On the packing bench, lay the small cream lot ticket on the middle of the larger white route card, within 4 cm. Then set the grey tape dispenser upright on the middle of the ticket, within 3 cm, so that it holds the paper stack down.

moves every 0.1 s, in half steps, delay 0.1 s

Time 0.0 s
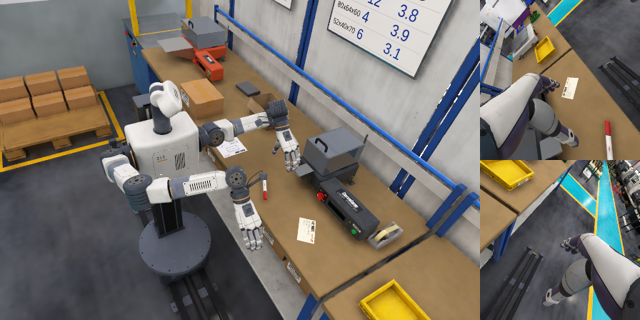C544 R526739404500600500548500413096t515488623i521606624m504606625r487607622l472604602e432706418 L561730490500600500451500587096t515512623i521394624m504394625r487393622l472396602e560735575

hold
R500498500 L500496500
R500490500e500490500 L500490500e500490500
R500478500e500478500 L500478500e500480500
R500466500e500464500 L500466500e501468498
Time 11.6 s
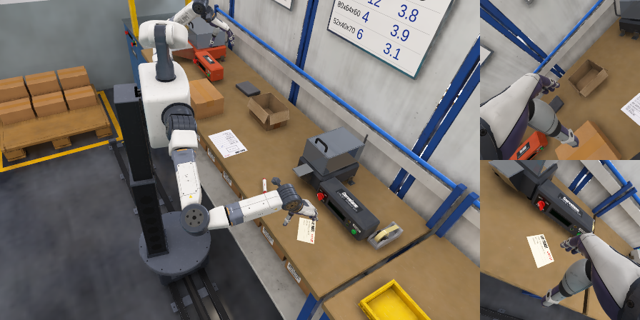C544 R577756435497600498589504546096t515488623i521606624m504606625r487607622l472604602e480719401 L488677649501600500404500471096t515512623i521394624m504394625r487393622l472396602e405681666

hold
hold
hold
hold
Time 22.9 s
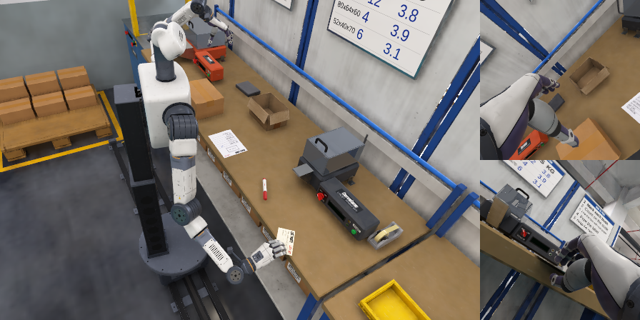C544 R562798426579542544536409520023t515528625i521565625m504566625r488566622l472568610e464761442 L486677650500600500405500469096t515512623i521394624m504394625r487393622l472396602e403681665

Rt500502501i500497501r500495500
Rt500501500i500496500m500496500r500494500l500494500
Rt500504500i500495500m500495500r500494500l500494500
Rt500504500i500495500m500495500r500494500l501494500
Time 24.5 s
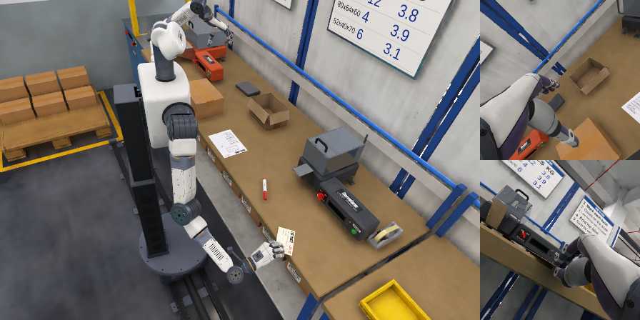C544 R562796426580541544536409520000t517542623i522553626m505552625r488550621l472550609e462761442 L486677650500600500405500469096t515512623i521394624m504394625r487393622l472396602e403681665

R515436510m500492496r500498499
R525426515495500508500
R538416520490500517500e467486474
R546406525488500523500t502529485
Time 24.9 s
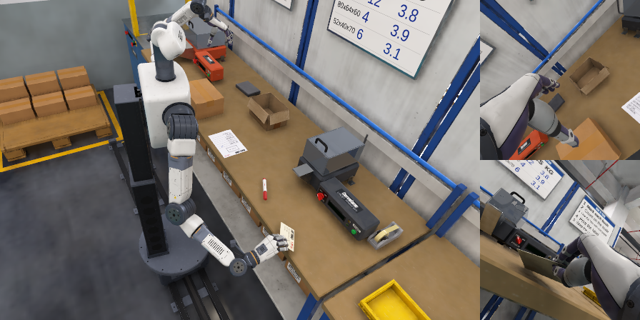C544 R565785428578544544538410521000t517543622i522553626m505551624r487549621l472550609e457761442 L486677650500600500405500469096t515512623i521394624m504394625r487393622l472396602e403681665

R549402527488500523500
R540422524490500519500e492466439
R521458512
R504490502
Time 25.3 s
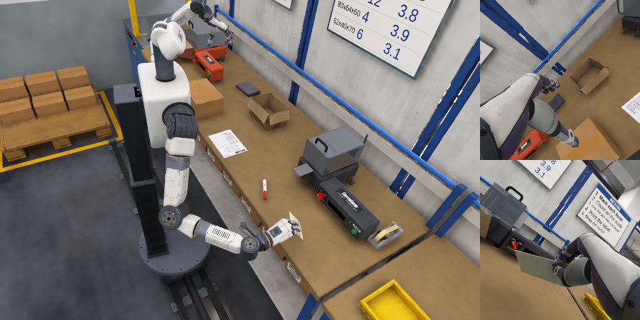C544 R574767433570559540552419529000t517543623i522553626m505551625r487549621l472550609e454755431 L486677650500600500405500469096t515512623i521394624m504394625r487393622l472396602e403681665

hold
hold
R482496540498492500500t501528484i497477488r501497499
R465490583498484500500
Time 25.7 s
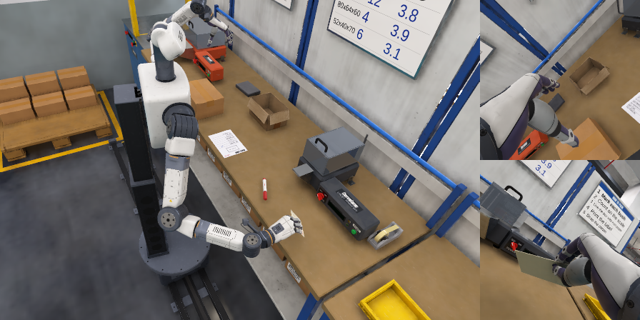C544 R575766433570560539553420529000t517543623i522553626m505551625r487549621l472550609e453754429 L486677650500600500405500469096t515512623i521394624m504394625r487393622l472396602e403681665

R454488608498480502500e457498507
R456488608500480502500
R454488608500480502500e468492501
R457488604500480502500t500527485r501496498
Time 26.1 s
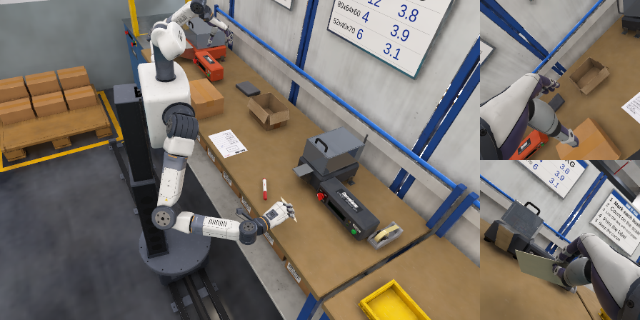C544 R567764452564561546549421536000t517543622i521553626m505551625r488549621l472550609e446754431 L486677650500600500405500469096t515512623i521394624m504394625r487393622l472396602e403681665

R455488604498480502500
R455488606498478502500
R455490606498478502500e488494495
R457492606500480502500
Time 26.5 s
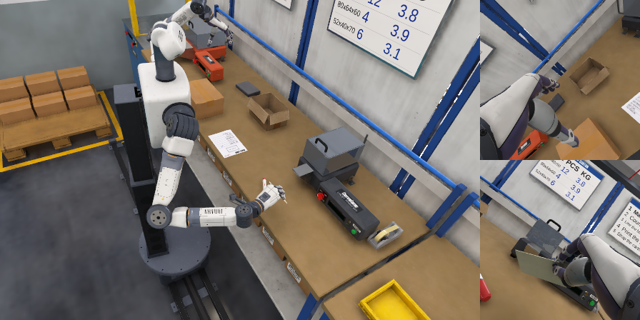C544 R557761473556563554545422544000t517543622i521553626m505551625r488549621l472550609e441753431 L486677650500600500405500469096t515512623i521394624m504394625r487393622l472396602e403681665

R455496606500480502500
R455496606500480502500e504500496
R457498604498480502500
R457502604498480500500
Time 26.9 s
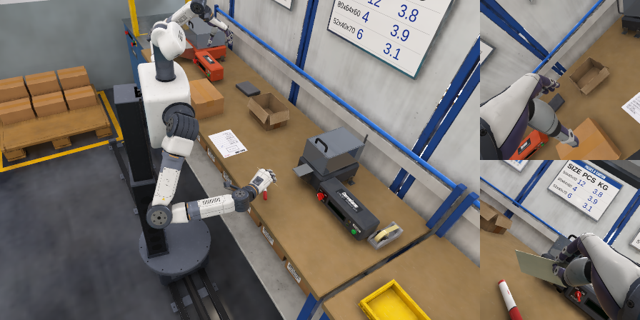C544 R548760495547564560539423550000t517543622i521553626m505551625r488549621l472550609e440753431 L486677650500600500405500469096t515512623i521394624m504394625r487393622l472396602e403681665

R457504604498480500500
R457506604498480502500
R457508606498478502500
R457510606498478502500
